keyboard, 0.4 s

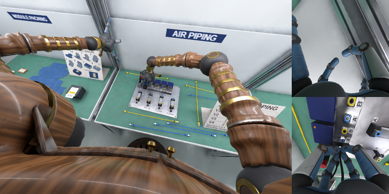R -3 794 625, -17 98 5, -76 -10 -64, 7, tips 0 -13 177, 13 0 177, 0 14 176, -14 3 177. L -262 500 839, 31 47 83, -94 27 19, 20, tips 0 20 163, 146 0 157, 0 -20 163, -151 -11 151. Base. Camera 870, 0 86 50, 100 0 0

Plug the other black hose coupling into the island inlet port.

R> d2 x7 L> a61 f16 s22 k9 q10 j7 ring 6 6 7 B 0 -1 -0.1
